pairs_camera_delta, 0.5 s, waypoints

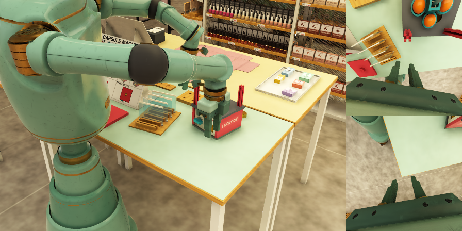R 122 46 1095, 0 86 52, 65 -40 65, 37. L 39 -122 1380, -15 88 45, 43 47 -77, 24. Base. Camera 831, 0 -85 -52

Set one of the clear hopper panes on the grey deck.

R: position x=+0 y=+0 z=+0 | L: position x=-88 y=+21 z=+53 rotation rx=-0.3 ry=+31.1 rz=+23.8 | base forward=+0 left=+0 turn_left=-0.1
